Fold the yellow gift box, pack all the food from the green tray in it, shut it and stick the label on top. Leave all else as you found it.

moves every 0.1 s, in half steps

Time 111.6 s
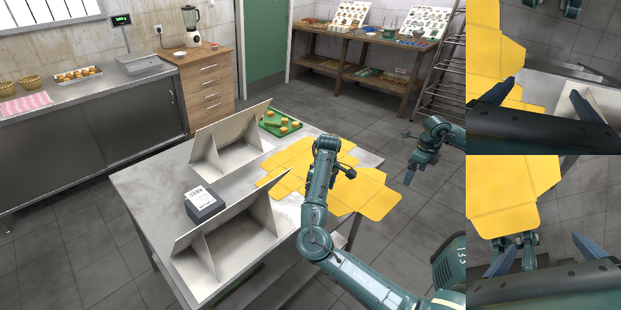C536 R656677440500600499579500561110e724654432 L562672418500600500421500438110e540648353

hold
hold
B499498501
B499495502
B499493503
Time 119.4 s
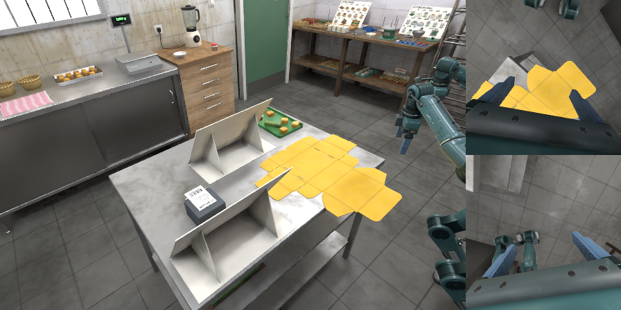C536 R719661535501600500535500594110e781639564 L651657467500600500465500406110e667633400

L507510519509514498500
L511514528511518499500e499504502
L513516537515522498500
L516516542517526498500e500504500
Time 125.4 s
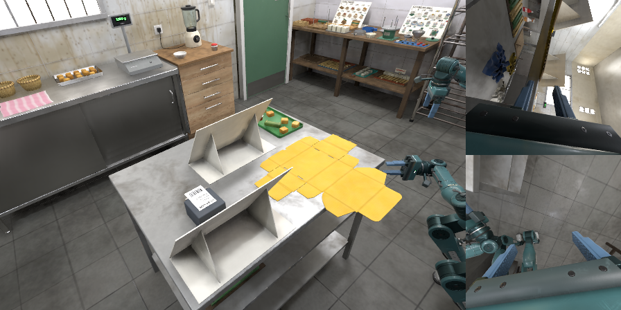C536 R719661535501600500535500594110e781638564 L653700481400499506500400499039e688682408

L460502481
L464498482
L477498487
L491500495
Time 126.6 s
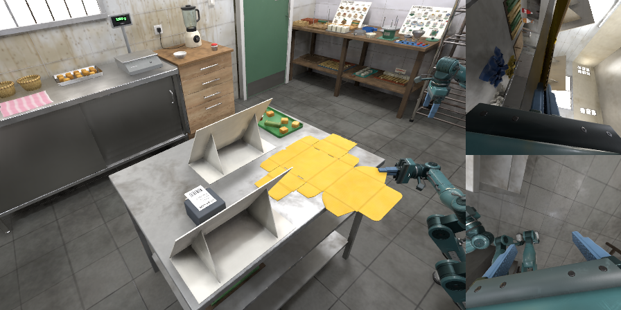C536 R719661535501600500535500594110e781638564 L646700477400500506500400500003e685681403

hold
L509500488500506500500
L517500476500512500500
L525500461502520501500e475494439
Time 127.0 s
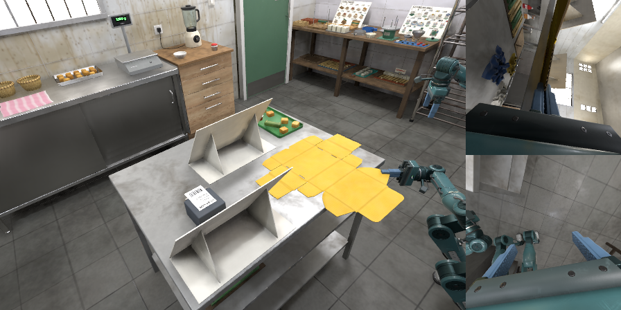C536 R719661535501600500535500594110e781638564 L649700474401500512500400500002e684681399

L530500452502526501500
L529500446499528502500
L526498445499530502500
L521498448499530502500
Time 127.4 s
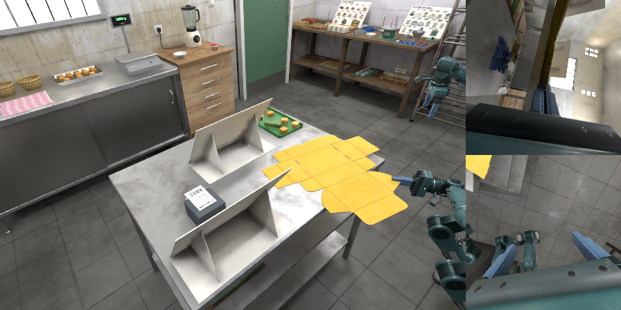C536 R719661535501600500535500594110e781638564 L655700462406500534500400500002e678678380

L516500450502530501500
L510500455502530501500
L503498457499530502500
L497498460499530502500e494450424
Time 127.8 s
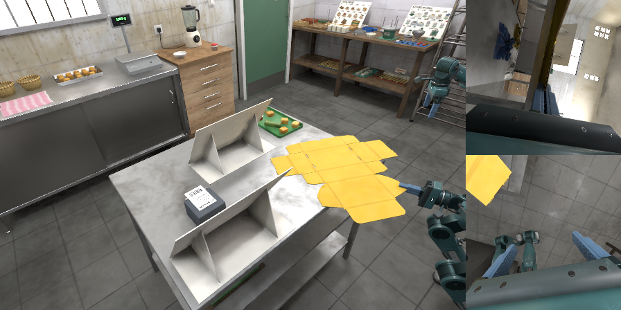C536 R719661535501600500535500594110e781638564 L657700453417500555500400500002e676671361

L492500462499530502500e496446431
L486500467502530501500
L481500472502530501500
L473500476500528500500
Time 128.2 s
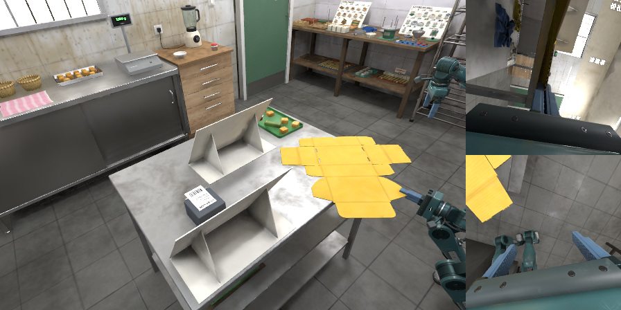C536 R719661535501600500535500594110e781638564 L653700446432499574500400499002e676659346

L470500481500528500500
L465498484500530500500
L459498489499530502500
L452498493499528502500e503484488
